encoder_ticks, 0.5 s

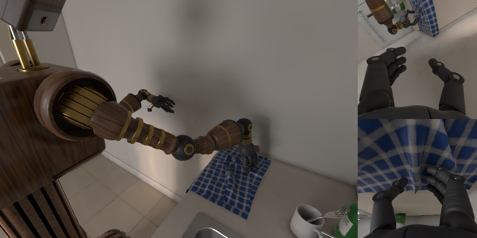R joints 42 31 47 9 -88 -21, 616 -616 938, 0 -25 -97, 100 0 0, 40, tips 0 -30 145, 23 28 147, 0 28 147, -23 28 147. L joints 36 -11 72 -118 85 79, 665 -77 1122, 13 -95 -28, 48 30 -82, 49, tips 0 34 145, 23 -33 147, 0 -32 147, -23 -33 147. Torso joints 868. Camera -137 -731 1569, 72 53 -45, 59 -81 -2
2529,2404,2579,2150,1050,1810,40,0,-30,145,23,28,147,0,28,147,-23,28,147,2455,1928,2862,710,3012,2946,49,0,34,145,23,-33,147,0,-32,147,-23,-33,147,868

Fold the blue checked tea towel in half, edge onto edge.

2527,2403,2577,2150,1053,1812,31,0,-21,143,23,23,146,0,24,146,-23,24,146,2455,1928,2862,710,3012,2946,49,0,34,145,23,-33,147,0,-33,147,-23,-33,147,868
